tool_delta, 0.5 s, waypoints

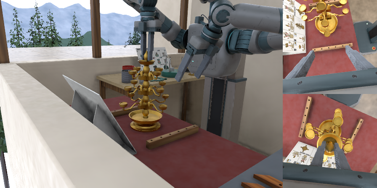R 28 112 1069, 0 100 0, 75 0 -67, 27. L 186 161 862, -28 87 40, 81 0 58, 99. Base. Camera 463, 0 26 96, 100 -1 0

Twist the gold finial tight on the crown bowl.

R500500500500500500517 B500500500
